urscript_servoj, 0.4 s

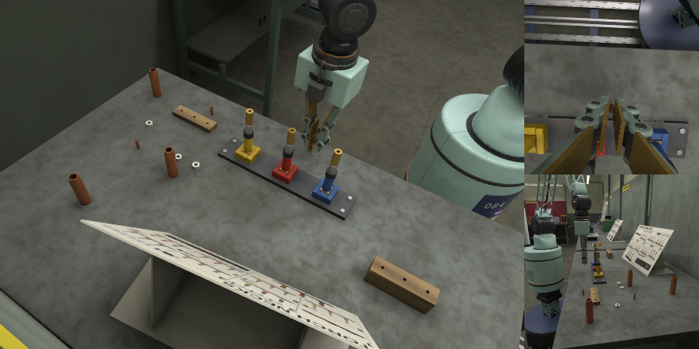R joints 97 24 135 0 21 134, -30 -509 74, 0 0 -100, 77 63 0, 7. Torso joints 50. Base. Camera 545 -819 699, -62 20 -76, 23 97 6
servoj([1.6885, 0.4133, 2.3596, -0.0008, 0.3716, 2.3391])
rq_move(244)
set_torso([0.050])
set_base([0.000, 0.000, 0.0000])

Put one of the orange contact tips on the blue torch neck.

servoj([1.6524, 0.3542, 2.3381, 0.0004, 0.4517, 2.3744])
rq_move(254)
set_base([0.000, 0.000, -0.0001])
